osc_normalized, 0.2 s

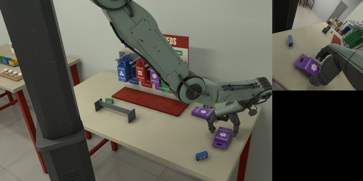R 535 75 801, 0 0 -100, -65 76 0, 71, tips 19 11 149, 31 101 150, 8 101 150, -13 49 80. Base. Camera -78 -659 1522, 26 84 -47, 94 -34 -9

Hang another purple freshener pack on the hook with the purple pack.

[-0.002, 0.001, -0.032, 0.000, 0.000, 0.000, -0.24, 0.000, 0.000, 0.000, 0.000, 0.000, 0.000, 0.000, 0.000, 0.000, 0.000, 0.000, 0.000, 0.000, 0.000, 0.000]
